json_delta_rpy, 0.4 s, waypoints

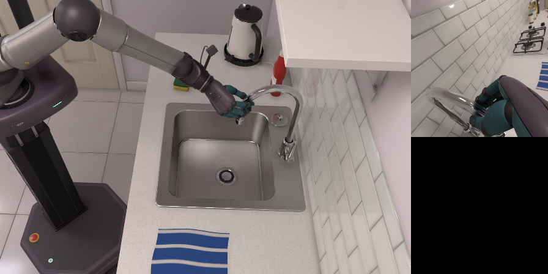R 552 523 1209, 39 77 -50, 87 -48 -6, 9, tips 15 29 125, 21 53 125, 4 54 125, -13 58 122, -29 53 110. Camera 1045 -159 2093, -43 44 -79, 69 72 2

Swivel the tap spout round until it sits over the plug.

{"arm": {"position": {"x": -24.9, "y": 18.4, "z": -0.1}, "rotation": {"roll": 2.2, "pitch": 2.9, "yaw": -3.1}, "grip": 0.00, "thumb": {"thumb_x": 1.1, "thumb_y": 18.5, "thumb_z": -5.4}, "index": {"index_x": -1.0, "index_y": -7.5, "index_z": -3.0}, "middle": {"middle_x": 0.1, "middle_y": -2.1, "middle_z": -0.9}, "ring": {"ring_x": 1.2, "ring_y": -5.1, "ring_z": -2.2}, "little": {"little_x": 2.2, "little_y": -1.9, "little_z": -0.6}}}
